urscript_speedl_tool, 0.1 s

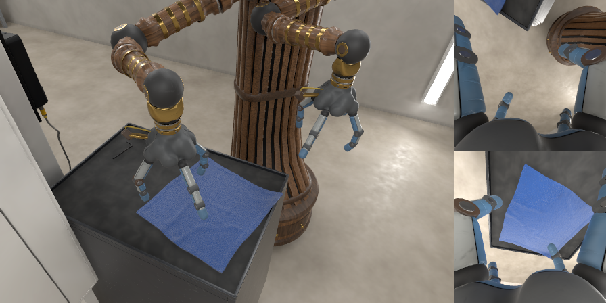R -126 612 567, 0 100 0, 82 0 57, 144, tips 0 -85 179, 146 0 158, 0 78 179, -146 0 158. L 314 590 754, -2 100 1, -77 -3 63, 144, tips 0 85 179, 141 0 162, 0 -78 179, -141 0 162. Camera 1647, 1 66 75, 100 -2 0

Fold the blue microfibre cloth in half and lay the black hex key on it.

speedl(in_tool([0.049, -0.030, 0.057, -0.01, 0.06, -0.30]), a=5) # right
rq_move(89) # right
set_thumb([0.000, 0.027, 0.000]) # right
set_index([0.000, 0.000, 0.000]) # right
set_middle([0.000, -0.034, 0.000]) # right
set_ring([0.000, 0.000, 0.000]) # right
speedl(in_tool([0.155, 0.154, 0.084, 0.01, 0.06, 1.43]), a=5) # left
rq_move(90) # left
set_thumb([0.000, -0.027, 0.000]) # left
set_index([0.000, 0.000, 0.000]) # left
set_middle([0.000, 0.034, 0.000]) # left
set_ring([0.000, 0.000, 0.000]) # left
